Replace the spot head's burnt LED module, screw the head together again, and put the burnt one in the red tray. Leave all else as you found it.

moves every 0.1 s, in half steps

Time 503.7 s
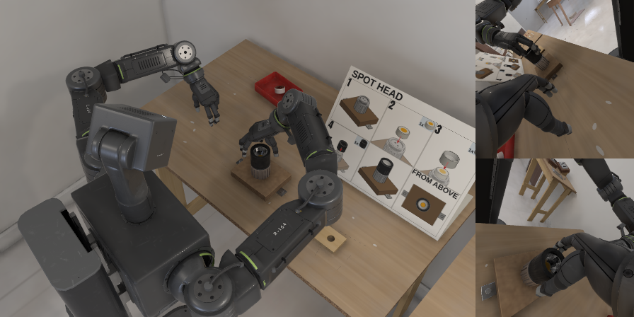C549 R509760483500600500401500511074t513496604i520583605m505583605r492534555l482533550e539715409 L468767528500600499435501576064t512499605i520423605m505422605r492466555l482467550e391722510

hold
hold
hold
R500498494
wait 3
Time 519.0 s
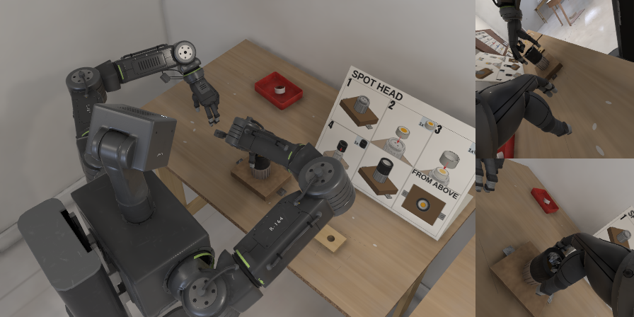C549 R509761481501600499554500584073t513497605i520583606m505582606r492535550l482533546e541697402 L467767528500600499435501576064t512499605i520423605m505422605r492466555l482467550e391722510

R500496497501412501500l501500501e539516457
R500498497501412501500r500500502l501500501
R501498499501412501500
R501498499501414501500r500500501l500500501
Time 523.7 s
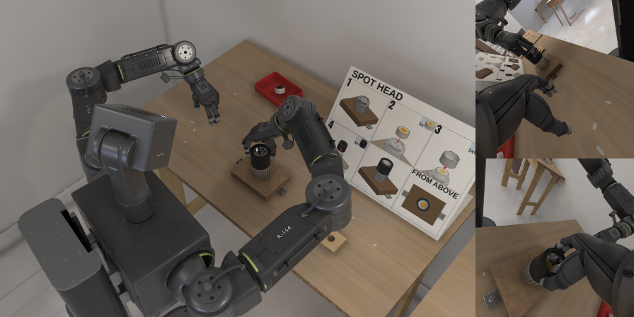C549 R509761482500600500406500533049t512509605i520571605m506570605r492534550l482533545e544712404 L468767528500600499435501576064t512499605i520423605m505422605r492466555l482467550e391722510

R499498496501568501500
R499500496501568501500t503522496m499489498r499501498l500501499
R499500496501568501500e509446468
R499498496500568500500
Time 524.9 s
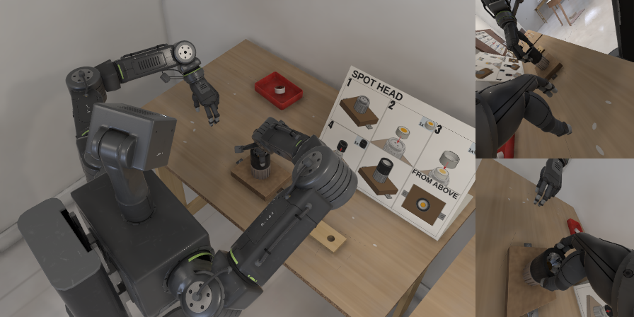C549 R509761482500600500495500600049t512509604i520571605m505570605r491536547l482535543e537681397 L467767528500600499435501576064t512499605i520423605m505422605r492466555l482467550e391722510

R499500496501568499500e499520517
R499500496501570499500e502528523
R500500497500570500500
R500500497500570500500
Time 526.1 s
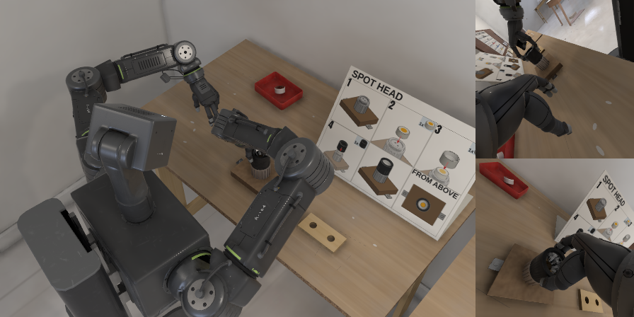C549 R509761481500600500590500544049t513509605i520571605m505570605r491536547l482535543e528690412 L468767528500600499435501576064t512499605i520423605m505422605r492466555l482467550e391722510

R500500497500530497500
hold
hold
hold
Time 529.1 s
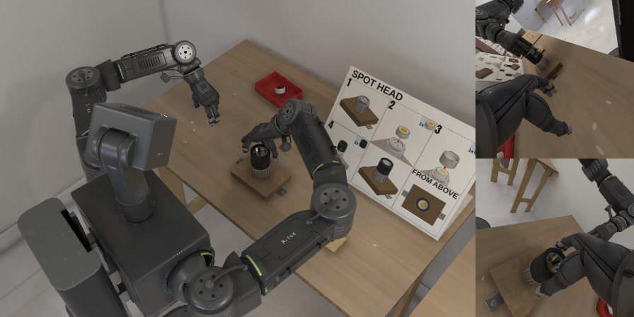C549 R509761482500600500405500532074t513496605i520583606m506583605r492534555l482533550e544717404 L468767528500600499435501576064t512499605i520423605m505422605r492466555l482467550e391721510

R499498499500452500500
R499498499501472499500e476484524
hold
hold
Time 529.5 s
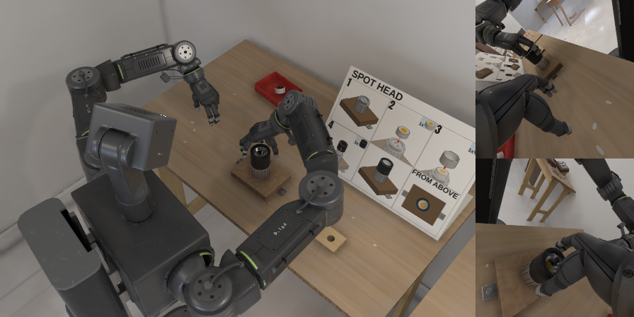C549 R509760482500600500401500511074t513496605i520583606m506583605r492534555l482533550e540714409 L467767528500600499435501576064t512499605i520423605m505422605r492466555l482467550e391721510

hold
hold
Rt500503500i500498500m500497500
Rt500505500i500496500m500495500
Ri500496500
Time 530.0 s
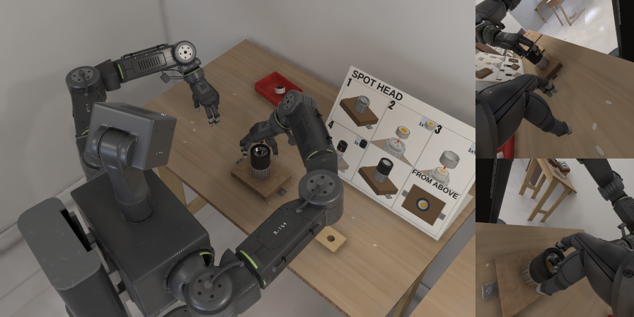C549 R509761482500600500401500511068t513499605i520580606m506579605r492534555l482533550e539714409 L467767528500600499435501576064t512499605i520423605m505422605r492466555l482467550e391721510

Rt500504500i500496500m500495500
Rt500504500i500496500m500495500
Rt500504500i500496500m500495500
Rt500504500i500496500m500495500
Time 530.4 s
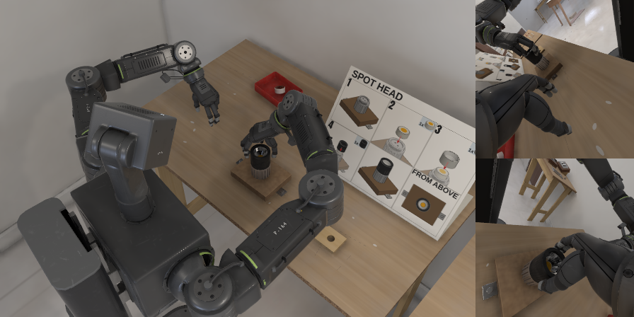C549 R509761482500600500401500511058t513504605i520575606m505574605r492534555l482533550e539714409 L467767528500600499435501576064t512499605i520423605m505422605r492466555l482467550e391721510

Rt500504500i500496500m500495500
Rt500504500i500496500m500495500
Rt500504500i500496500m500498500
Rt500499500i500496500m500501500
Rt500503500i500499500m500498500
Rt500511500i499496500m500494499r500500499l500500498
Rt501520498i499492500m500489498r500500497
Rt501522497i499490499m500489497
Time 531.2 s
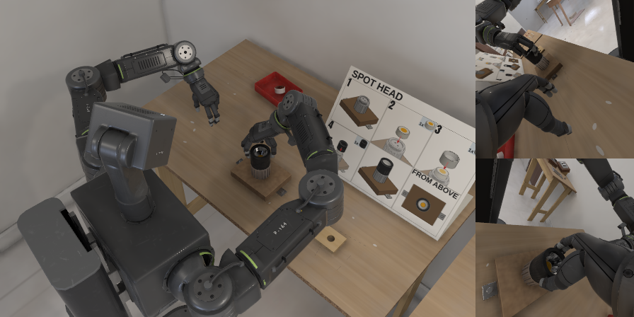C549 R509761482500600500401500511050t513508605i520571606m506570605r492534553l482533549e539714409 L468767528500600499435501576064t512499605i520423605m505422605r492466555l482467550e391721510

Rt501522497i499489499m500488498l501500498
R499498496r500500498
R499498496500506500500r500500498l501500498
R499498496500516500500r500500498l500500498
R499498496500530500500
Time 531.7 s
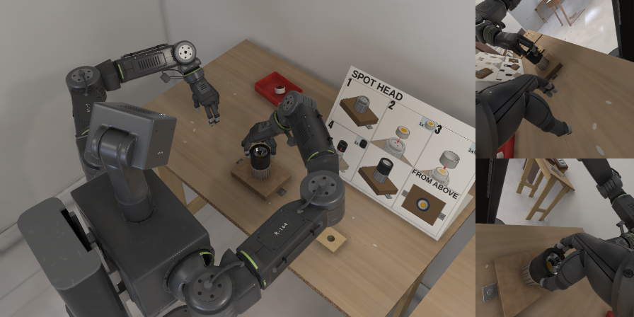C549 R509761482500600500401500514049t512508605i520570605m506570605r492534551l483533546e540714408 L468767528500600499435501576064t512499605i520423605m505422605r492466555l482467550e391721510

R500498494500546500500r500500498l500500498
R500498494500558500500e531480459
R500498494500566500500t503522496r500501498
R500498494501568501500
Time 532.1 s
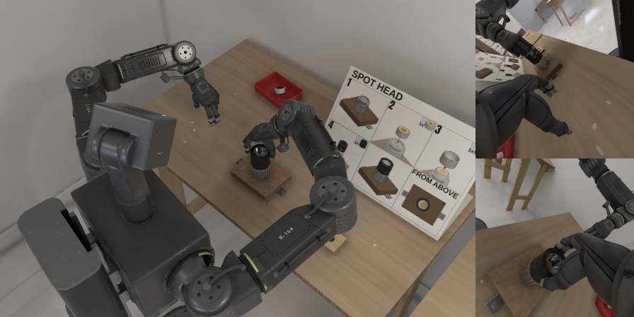C549 R509761482501600500409501542049t512508605i520570605m506570605r492534549l482533544e545711402 L467767528500600499435501576064t512499605i520423605m505422605r492466555l482467550e391721510

R500498494501568501500e518456463
R500498494501568501500
R499498496500568500500t504522497m499488497r500501499l500501499
R499498496500568500500e485420486
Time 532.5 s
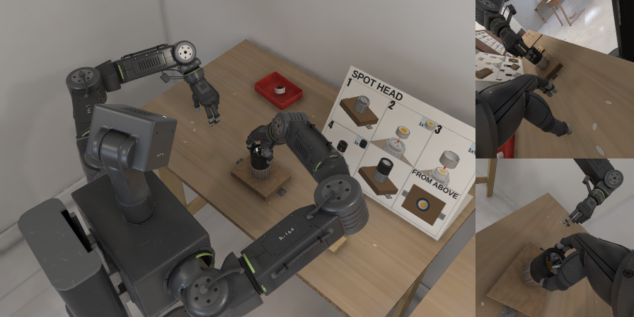C549 R509761482500600500432500574049t512508604i520570605m505570605r492535548l482533544e547703396 L468767528500600499435501576064t512499605i520423605m505422605r492466555l482467550e391722510

R499498496500568500500
R499500496500568500500e462410502
R499500496500568500500e453418507
R500498494500568500500e451428511
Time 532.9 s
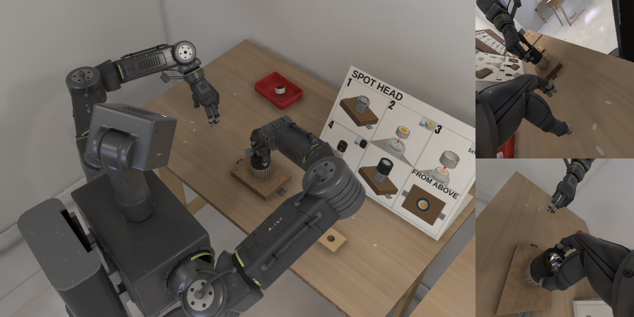C549 R509761482500600500471500596049t513508604i520570605m505570605r492536548l482534543e542688396 L467767528500600499435501576064t512499605i520423605m505422605r492466555l482467550e391722510

R499500493500568500500e455446513
R497500494501570499500e469470514
R499500496501570499500t501521497l500501500e486498515
R499500496501570499500e498518518
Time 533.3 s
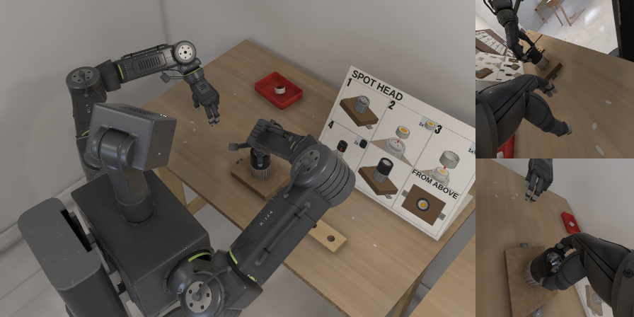C549 R509761482500600500509500600049t513509605i520571605m505570605r492536548l482534543e536681398 L467767528500600499435501576064t512499605i520423605m505422605r492466555l482467550e391722510

R499500496501570499500e502528523
R499500496501570499500
R499500496501568499500
R499500496499568499500
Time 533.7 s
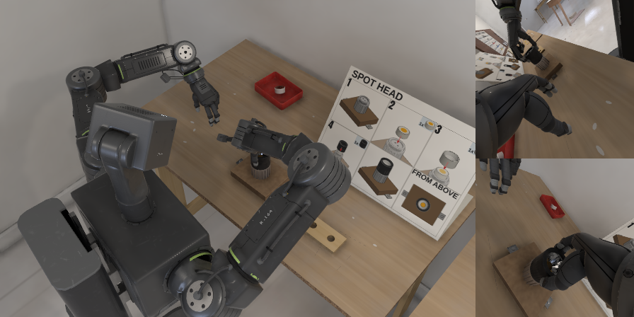C549 R509761482500600500547500588049t513509604i520571605m505570605r492536548l482535543e535684401 L468767528500600499435501576064t512499605i520423605m505422605r492466555l482467550e391722510

R499500496499568499500e468510539
R499500496499570499500e479528540
R499500496501570499500e488546540
R499500496500568500500e491554541
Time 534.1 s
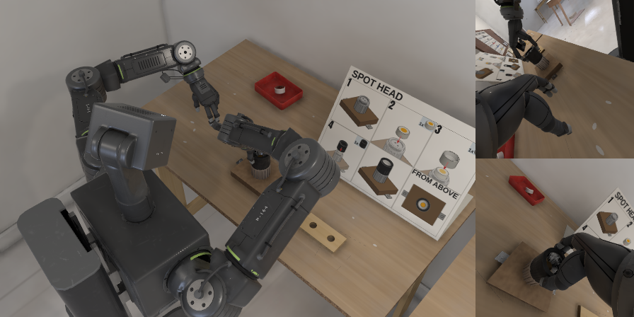C549 R509761481500600500577500563049t513509605i520571605m505570605r492536548l482535543e532687407 L467767528500600499435501576064t512499605i520423605m505422605r492466555l482467550e391721510

R500500497500566500500e472530538
R500500497499558499500e457502536
R500500497499544499500e453484528
R500498497500530497500
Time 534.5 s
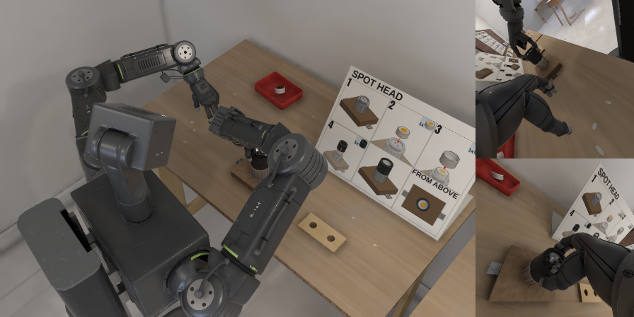C549 R509761482500600500593500536049t513508605i520571605m505570605r492536548l482535543e526689413 L467767528500600499435501576064t512499605i520423605m505422605r492466555l482467550e391722510

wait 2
R502500496500502500500
hold
Rt500521497l500500499
Rt499516498i499492500m500491499
R500498497t500506500i500497500m500497500l500501500
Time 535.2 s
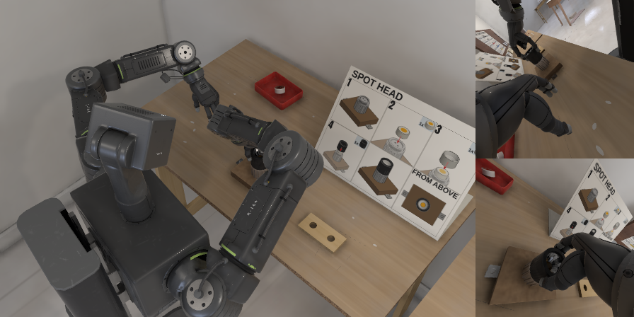C549 R509761481500600500595500532049t514508605i520570605m505570605r492536548l482535543e524689414 L467767528500600499435501576064t512499605i520423605m505422605r492466555l482467550e391721510

R499498496500498500500t500499500i500501500m500501500l500500501
R499498496500486500500t500499500i500502500
R499498496500472500500t500499500i500502500m500502500e526512487
R499498496500450500500t500498500i500502500m500502500e552532475
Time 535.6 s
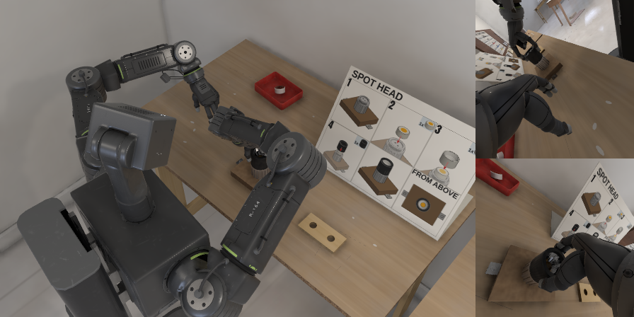C549 R509761481500600500593500538053t514506605i520573605m505572605r492536548l481535543e526689413 L468767528500600499435501576064t512499605i520423605m505422605r492466555l482467550e391721510

R499500496500432500500t500494500i500505500m500506500r500499501e569546463
R500500497501420501500t499490500i500510500m500511500r500499504l500500502
R501498499501414501500i500509500m500509500r500499503l501498504
R500498497501414501500i500505500l500499503
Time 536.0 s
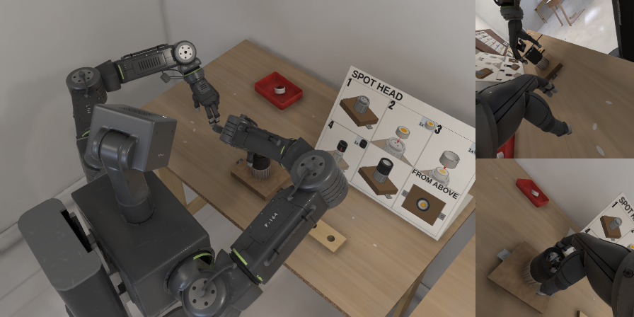C549 R509761481500600499569500572071t513497605i520582606m505581605r492535550l482534545e537695406 L468767528500600499435501576064t512499605i520423605m505422605r492466555l482467550e391722510

R500498497501412499500r500498503l501498503
R500498497500412500500r500498503l501499502
R501498499501412501500l501499502
R501498499501412501500r500500502
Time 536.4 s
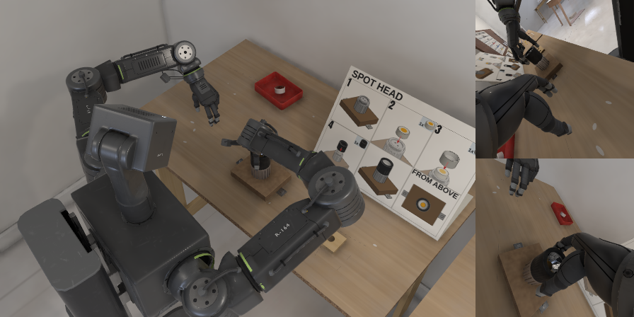C549 R509761481501600499519501598074t513496605i520583606m505582605r492533554l483532549e545698398 L467767528500600499435501576064t512499605i520423605m505422605r492466555l482467550e391722510

R501498499501412501500l500500501e529526472
R500498500501414501500m501500500
R500498500501414501500r500501501
R500498500501414501500
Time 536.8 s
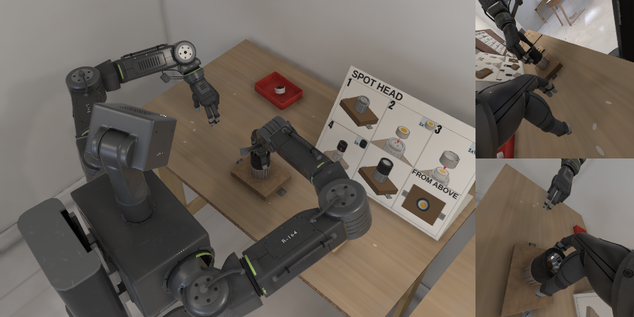C549 R509761482501600499475501597074t513496605i520583606m505582605r492533555l482532549e549703394 L467767528500600499435501576064t512499605i520423605m505422605r492466555l482467550e391721510

R501498499501412501500l500500501
R499498499501412501500
R499498499501412501500
R499498499501412501500e476552543
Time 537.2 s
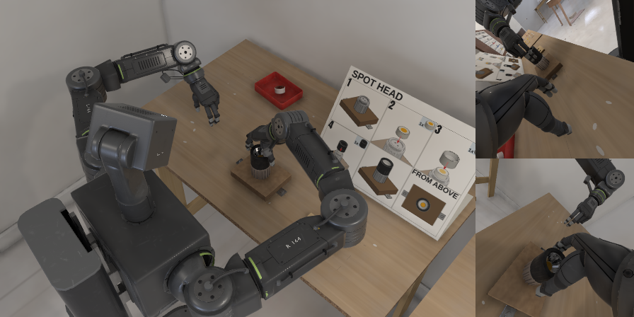C549 R509761482501600499427501569074t513496605i520583606m506582605r492534555l482532550e549714396 L468767528500600499435501576064t512499605i520423605m505422605r492466555l482467550e391721510

R499500499501412501500e467532551 Le503498503
R499500499501414501500e459510556
R499498499501420501500e454490557
R499496499501434501500e456480550
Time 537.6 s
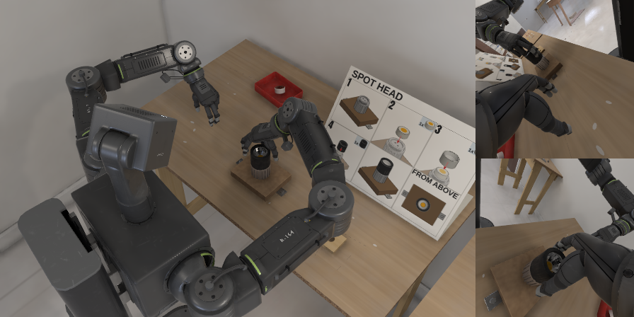C549 R509761482500600500404500527074t513496605i520583606m506582605r492534555l482532550e544717404 L468767528500600499435501576064t512499605i520423605m505422605r492466555l482467550e391721510

R499496499500452500500
R500498497501472499500e476486524
hold
hold
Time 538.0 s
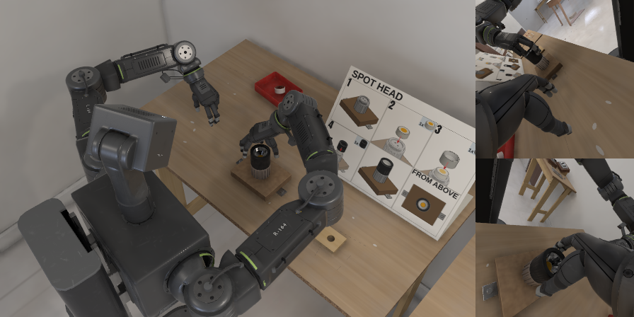C549 R509761482500600500401500511074t513496605i520583606m506582605r492534555l482532550e539714409 L467767528500600499435501576064t512499605i520423605m505422605r492466555l482467550e391722510

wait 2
Rt500503500i500498500m500497500
Rt500505500i500496500m500495500
hold
Rt500504500i500496500m500495500
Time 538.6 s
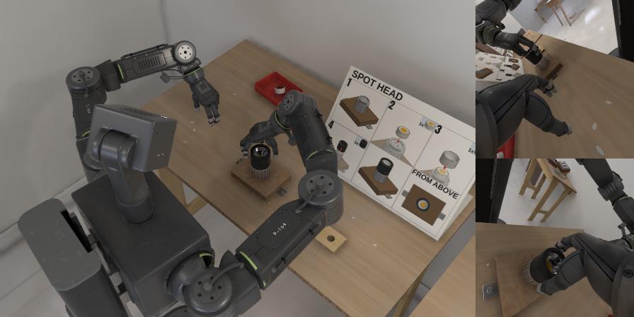C549 R509761482500600500401500511066t513500605i520579606m506578605r492534555l482532550e539714409 L467767528500600499435501576064t512499605i520423605m505422605r492466555l482467550e391722510

Rt500504500i500496500m500495500
Rt500504500m500495500
Rt500504500i500496500m500495500
Rt500504500i500496500m500495500
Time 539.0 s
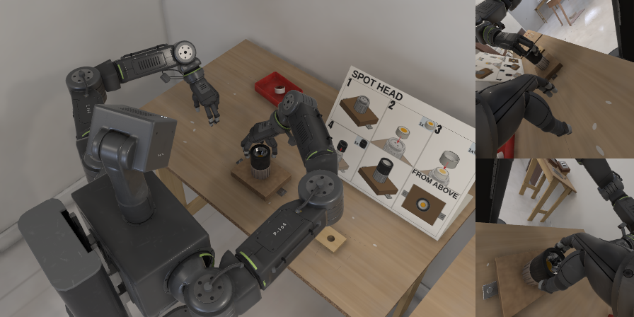C549 R509761482500600500401500511055t513505605i520574606m506572605r492534555l482532550e539714409 L467767528500600499435501576064t512499605i520423605m505422605r492466555l482467550e391722510

Rt500504500m500495500
Rt500504500i500496500m499500500
Rt500504500i500496500m500501500
Rt500499500i500501500m500499500
Rt500510500i499496500m500493499r500500499l500501499
Rt501520498i499491500m500488498r500500497l500500498
Rt502528495i499486499m500485497l501500498
Rl501500498
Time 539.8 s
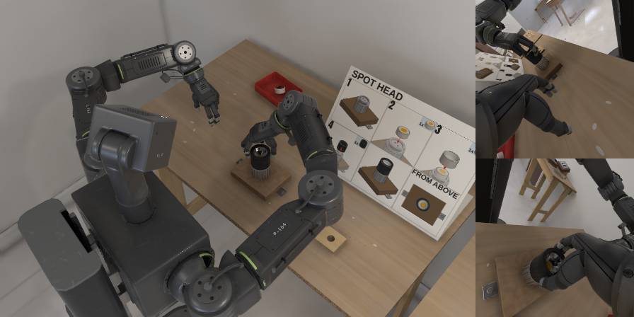C549 R509761482500600500401500511050t513508605i520571606m505571605r492534554l482533549e539714409 L467767528500600499435501576064t512499605i520423605m505422605r492466555l482467550e391722510

Rt502527494i499486498m499485496r500500498l501500498
Rr500500498l500500498
Rr500500498l500500498
Rm500485497r500500498l500500498
hold
R499498496500504500500t501527495r500500498l500500498
R499498496500510500500
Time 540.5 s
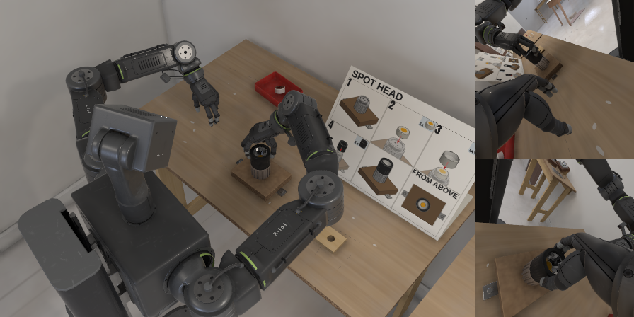C549 R509761482500600500401500512049t513509605i520570605m505570605r492534549l483533545e539714409 L467767528500600499435501576064t512499605i520423605m505422605r492466555l482467550e391722510

R499498496500522500500
R499498496500532500500r499501499l500501499
R500498497500540500500
R499498496501546501500
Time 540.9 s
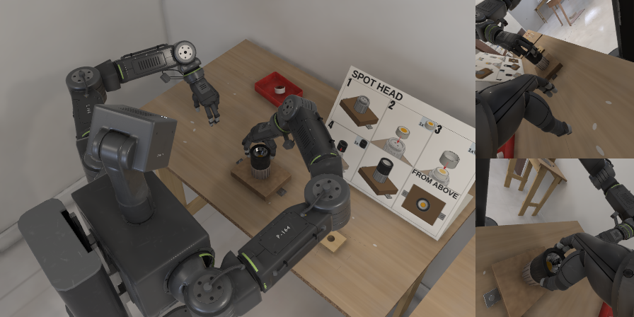C549 R509761482500600500404500530049t512508605i520570605m505570605r491534548l482534543e542713405 L468767528500600499435501576064t512499605i520423605m505422605r492466555l482467550e391722510

R499500496501548501500e523480469
R500500494501548501500r500501499l500501500
R502498496500546500500
R502498496500546500500
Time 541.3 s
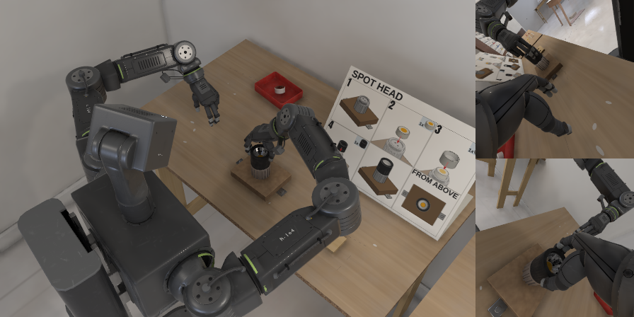C549 R509761482500600500416500554049t511509604i521570605m505570605r491535547l482535543e546709400 L467767528500600499435501576064t512499605i520423605m505422605r492466555l482467550e391721510

R500498497500546500500t504528495r500501499l500501499
R500498494501548501500e505460482
R500498494501548501500
R500498494500548500500
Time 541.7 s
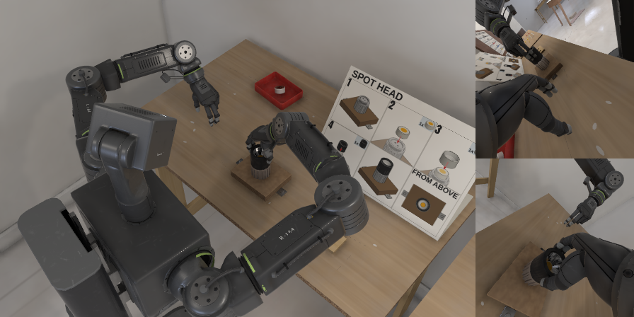C549 R509761482500600500432500573048t512509605i521570605m505570605r492536547l482535542e547703396 L468767528500600499435501576064t512499605i520423605m505422605r492466555l482467550e391721510

R499498496500546500500
R499498496500546500500
R499498496500548500500e476442500
R499498496500548500500e471444504
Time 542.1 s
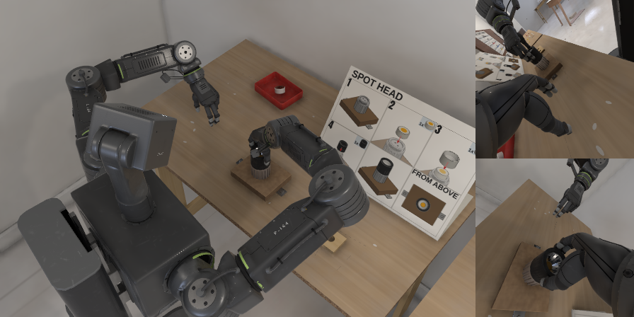C549 R509761482500600500457500590048t512509605i521570605m505570605r492536547l482535542e545693395 L468767528500600499435501576064t512499605i520423605m505422605r492466555l482467550e391721510

R499498496500548500500e470450505
R499500496500546500500e470454508
R499500496500546500500e471462510
R499500496500548500500e475472511
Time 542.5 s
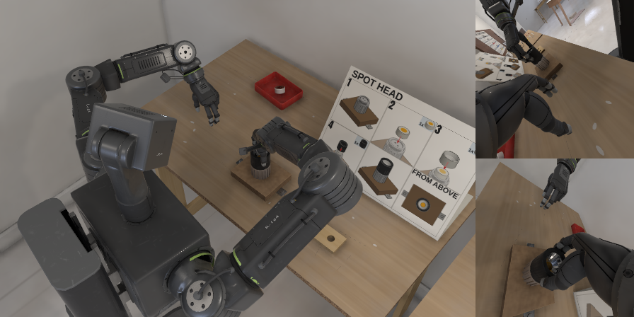C549 R509761482500600500483500598048t512509605i521570605m505570605r492536547l482535542e540685396 L467767528500600499435501576064t512499605i520423605m505422605r492466555l482467550e391721510

R499500496501548499500t504527494i497486499e482486510
R499500496501548499500e491498511
R499500496501548499500e499510511
R499500496500548500500e502520514 Le503506500
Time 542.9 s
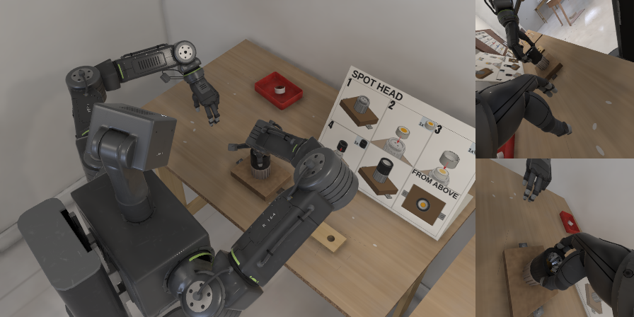C549 R509761482500600500510500599048t513510604i520571605m504570605r492536547l482535542e538683397 L468767528500600499435501576064t512499605i520423605m505422605r492466555l482467550e391721510

R499500496500548500500e503526516
R499500496500548500500
R499500496500548500500
R499500496499548499500
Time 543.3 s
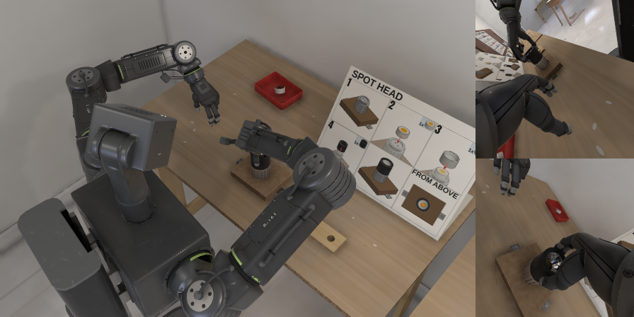C549 R509761481500600501537500593048t514510604i520571605m504570605r492536547l482535542e538686400 L468767528500600499435501576064t512499605i520423605m505422605r492466555l482467550e391722510

R499500496499548499500
R499500496499548499500
R499500496500548500500e477508528
R500500497500548500500t500526495i498485498m502485497e486520529
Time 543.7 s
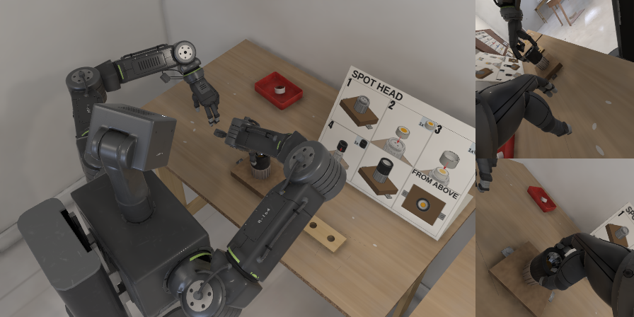C549 R509761481500600500558500581048t514510604i520571606m504570605r492536547l482535542e534685404 L467767528500600499435501576064t512499605i520423605m505422605r492466555l482467550e391722510

R500500497500548500500e491532529
R500500497500546500500e494538529
R499500496500548500500e494542529
R499500496499548499500
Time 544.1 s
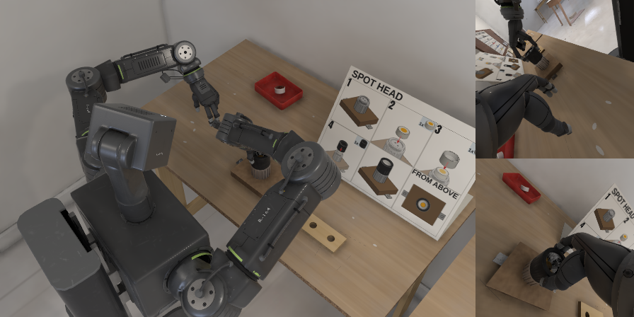C549 R509761481500600500580500560049t513509605i520570605m506570605r492536547l482535542e533690408 L467767528500600499435501576064t512499605i520423605m505422605r492466555l482467550e391722510

R500500497499546499500e471512531
R500500497500544500500e459488529
R500500497500538500500e455478524
R500500497500530500500
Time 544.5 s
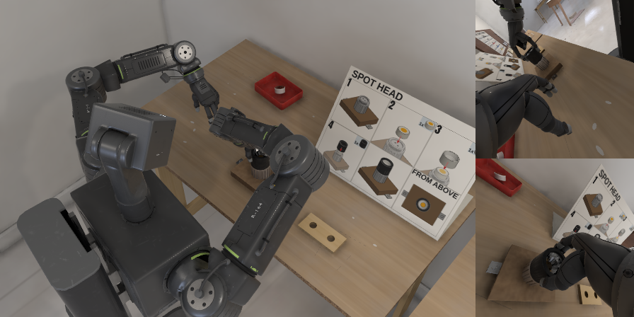C549 R509761481500600500592500539049t513509605i520570605m506570605r492536547l482535542e527690412 L467767528500600499435501576064t512499605i520423605m505422605r492466555l482467550e391722510

R500500497500520500500e472488514
hold
hold
R500500497500502500500
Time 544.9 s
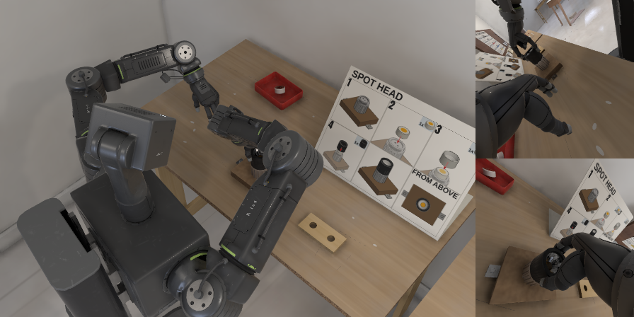C549 R509761481500600500595500533049t512508605i520570605m506570605r492536547l482535542e524688414 L467767528500600499435501576064t512499605i520423605m505422605r492466555l482467550e391722510

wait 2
Rt502521497i498490499m500489498
R500498494500498500500t500507500i499497500m500496500
R500498494500488500500t500499500i500501500m500501500e513506494
R499498496500472500500t500499500i500501500e529516487
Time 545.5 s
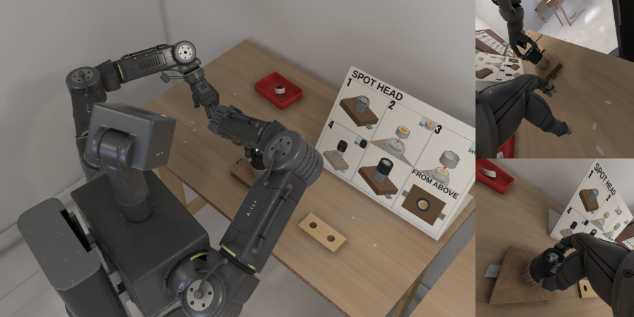C549 R509761481500600500594500534051t513507605i520571605m506571606r492536547l482535542e525688413 L467767528500600499435501576064t512499605i520423605m505422605r492466555l482467550e391722510

R499498496500450500500t500499500i500502500m500502500e555534475
R499498496500432500500t499498500i500502500m500502500e570544464
R500500497501420501500t499494500i500505500m500506500r500499501l500499501
R500500497501414501500t500490500i500511500m500511500l501498502
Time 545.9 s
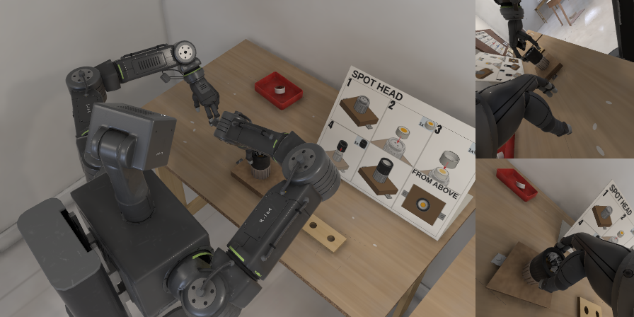C549 R509761481500600499578500563057t513504605i520574605m506574605r492536547l482535542e534694408 L468767528500600499435501576064t512499605i520423605m505422605r492466555l482467550e391721510

R499498499503412500500t500491500i500511500r500500504l500499503
R499498499503412500500i500505500m500505500r500499504l501498503
R500498497501412499500r500499506l500499505
R501498499500414500500l500500503
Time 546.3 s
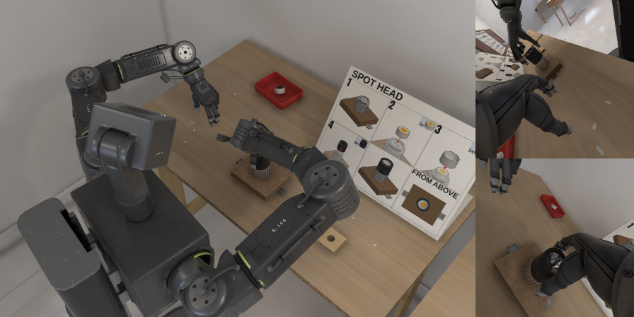C549 R509761481500600500543500590075t513496605i520584605m506583606r492535551l482533546e543697400 L467767528500600499435501576064t512499605i520423605m505422605r492466555l482467550e391721510

R500498497501412501500r500499504l500500503
R501498499501412501500r500500502l500500502
R501498499501412501500
R501498499501414501500t500501500
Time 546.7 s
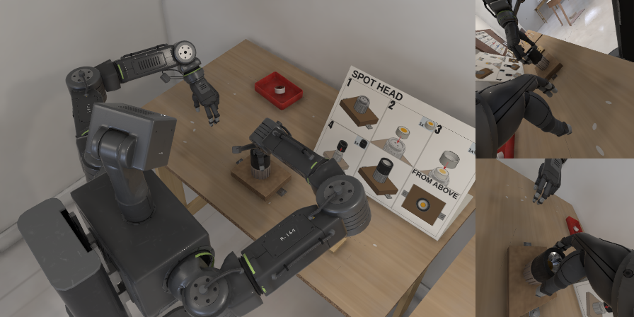C549 R509761481501600499487501599074t513495605i520583605m506583606r492534555l482533550e548702394 L468767528500600499435501576064t512499605i520423605m505422605r492466555l482467550e391721510

R500498500501414501500
R500498500501414501500
R500498500501412501500
R499498499501412501500
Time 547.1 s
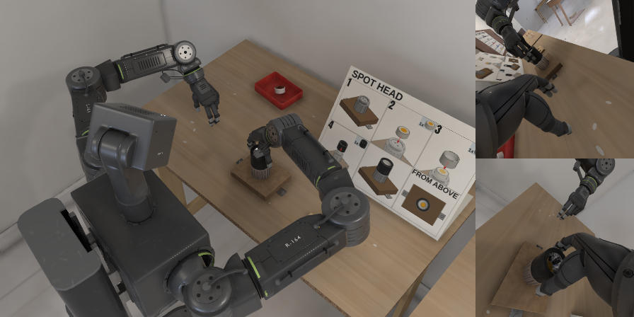C549 R509761482501600499447501585073t513496605i520583605m506582606r492534555l482533550e550711395 L468767528500600499435501576064t512499605i520423605m505422605r492466555l482467550e391721510

R499498499501412501500e476548540
R499500499501412501500e467534551
R499498499501414501500e459512556 Le505498503
R499498499501420501500e454492560
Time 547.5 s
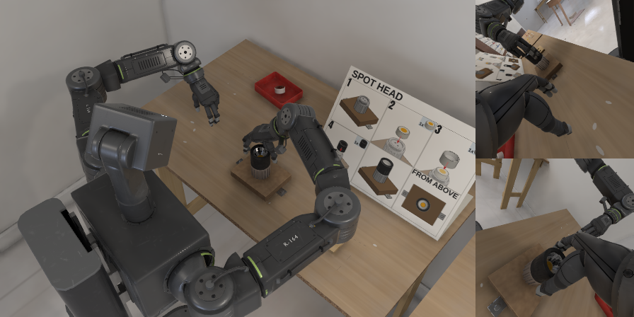C549 R509761482500600500412500548073t513496605i520583605m506582606r492534555l482533550e546718402 L468767528500600499435501576064t512499605i520423605m505422605r492466555l482467550e391721510

R499498499500434500500e455478551
R499498499500452500500e462476539
R499498499500472500500
hold
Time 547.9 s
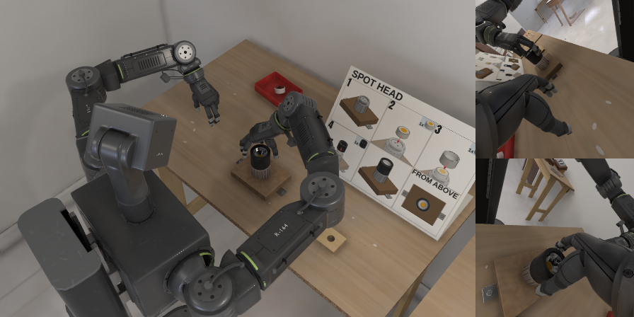C549 R509761482499600500401499512073t513496605i520583605m506582606r492534555l482533550e540715409 L467767528500600499435501576064t512499605i520423605m505422605r492466555l482467550e391721510

hold
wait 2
Rt500502500i500498500m499498500
Rt500504500i500495500m499496500
Rm500496500
